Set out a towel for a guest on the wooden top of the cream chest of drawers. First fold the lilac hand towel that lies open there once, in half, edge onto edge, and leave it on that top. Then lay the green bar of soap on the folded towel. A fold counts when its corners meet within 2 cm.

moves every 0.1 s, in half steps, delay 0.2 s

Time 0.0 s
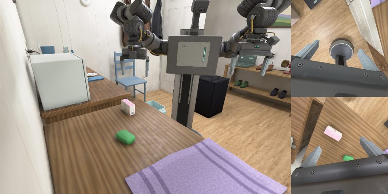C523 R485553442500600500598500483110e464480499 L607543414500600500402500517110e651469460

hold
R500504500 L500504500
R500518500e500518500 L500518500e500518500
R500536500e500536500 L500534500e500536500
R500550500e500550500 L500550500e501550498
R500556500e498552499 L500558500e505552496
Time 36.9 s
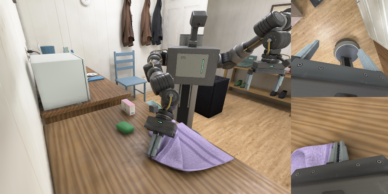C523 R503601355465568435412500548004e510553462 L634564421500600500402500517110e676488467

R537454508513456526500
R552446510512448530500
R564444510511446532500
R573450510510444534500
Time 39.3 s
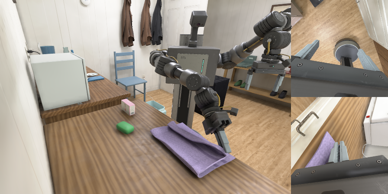C523 R568596353512556418508417445004e526545462 L634564421500600500402500517110e676488467

hold
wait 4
R500500500500500500526
hold
hold
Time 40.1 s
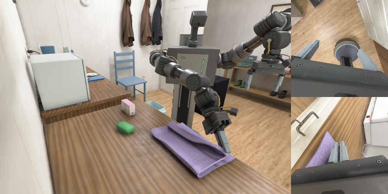C523 R568596353512556418508417445004e526545462 L634564420500600500402500517110e676488467

hold
hold
hold
R502498504
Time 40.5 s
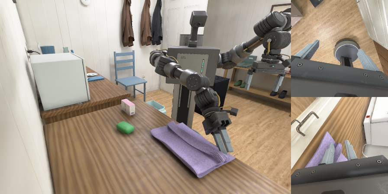C523 R568596353512556418508417445030e526545462 L634564420500600500402500517110e676488467

R516496512
R533494522
R547486530
R549474531
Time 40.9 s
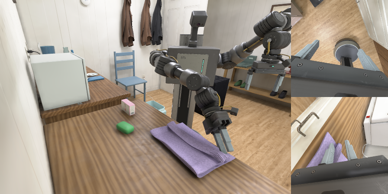C523 R570595354512556418508417445030e527544462 L634564420500600500402500517110e676488467

R540462526
R525462517
R511472509
hold
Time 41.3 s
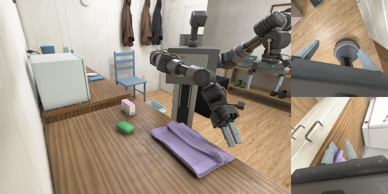C523 R579590360512556418508417445030e529539462 L634564421500600500402500517110e676488467

hold
hold
R474494508515500502470
R443486518529500506500
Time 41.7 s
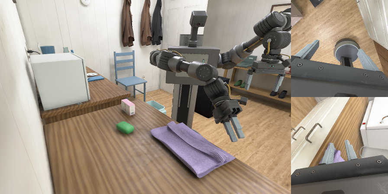C523 R580588360512556418508417445030e529538462 L634564420500600500402500517110e676488467

R416482525536500505500
R403490531535500504500
R395494533532500505500
R395500533532500505500
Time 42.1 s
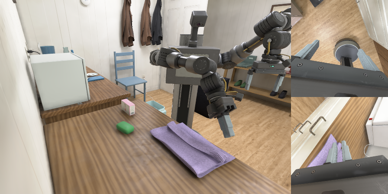C523 R568585364510570430510429431000e524532463 L634564421500600500402500517110e676488467

R396504534532500505500
R399510534532500505500
R406514530531500507500
R415520527531502507500e542502499
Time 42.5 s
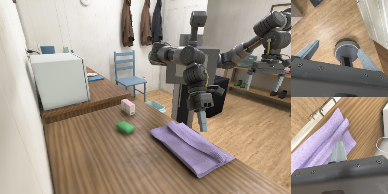C523 R547585371508584446512446417000e516527464 L634564421500600500402500517110e676488467

R437518521527502505500e574520497
R457510514523500504500e569526497
R476504509517500503500
hold
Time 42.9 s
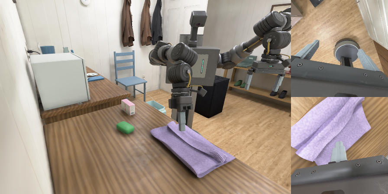C523 R532589376505593464513464408000e527530463 L634563420500600500402500517110e676488467

hold
hold
hold
R498520499e485500498
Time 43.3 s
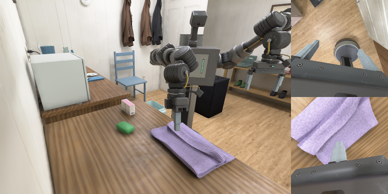C523 R530589377504595469513469406000e528531463 L634564421500600500402500517110e676488467

R497538498e479506497
R497550501
R502550504
R518534513
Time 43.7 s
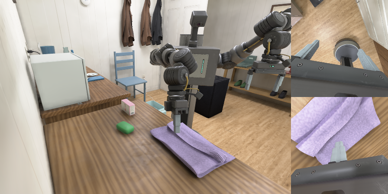C523 R529594376504595469513469406000e525532463 L634564421500600500402500517110e676488467

R535514520
R544500528
R545496531
R545496531
